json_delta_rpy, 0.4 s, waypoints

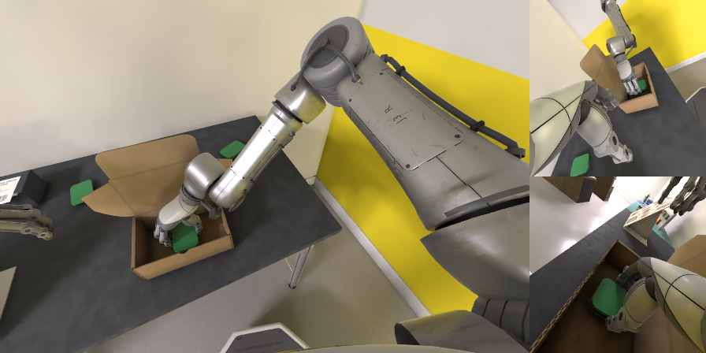R 438 176 892, 0 0 -100, -22 97 0, 60, tips 12 12 134, 25 88 135, 6 89 136, -11 90 132. L 363 437 1062, 5 -8 -100, -57 82 -9, 87, tips 10 0 134, 25 -103 135, 6 -103 136, -11 -104 132. Base. Camera 132 -8 1453, 66 -10 -74, -15 -99 0

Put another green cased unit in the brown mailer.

{"right": {"position": {"x": 0.6, "y": -0.8, "z": -6.2}, "rotation": {"roll": 0.1, "pitch": -0.1, "yaw": 0.0}, "grip": 0.44, "thumb": {"thumb_x": 2.0, "thumb_y": 31.1, "thumb_z": -5.2}, "index": {"index_x": -1.3, "index_y": -17.9, "index_z": -2.8}, "middle": {"middle_x": 0.4, "middle_y": -6.7, "middle_z": -0.7}, "ring": {"ring_x": -0.8, "ring_y": -4.9, "ring_z": -0.9}}, "left": {"position": {"x": 0.5, "y": -0.4, "z": 0.0}, "thumb": {"thumb_x": 0.2, "thumb_y": -0.1, "thumb_z": 0.0}, "index": {"index_x": 0.0, "index_y": -0.1, "index_z": 0.0}, "middle": {"middle_x": 0.0, "middle_y": 0.6, "middle_z": -0.1}, "ring": {"ring_x": 0.0, "ring_y": -0.1, "ring_z": 0.0}}, "base": {"forward": 0.0, "left": -0.1, "turn_left": 0.0}}
